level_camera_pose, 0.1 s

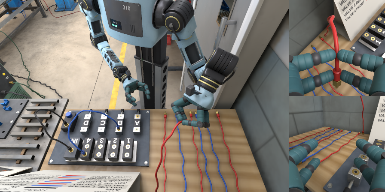R -50 620 507, 52 3 -85, -85 0 -52, 60, tips 19 -38 131, 19 39 131, -19 39 131, -19 -39 131. L 93 467 264, -50 69 -52, -63 13 77, 0, tips 19 8 107, 19 -9 108, -19 -11 108, -19 12 108. Base. Camera 1591, -4 77 64, 100 6 0
R487655377552503415415500448060t500500500i500500500m500500500r500500500 L523617316450569448437513577000t500500500i500500500m500500500r500500500 B500500500

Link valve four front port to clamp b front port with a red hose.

Rt500499500 L524608316440560448448520583000t500494495i500512491m500510492r500489492
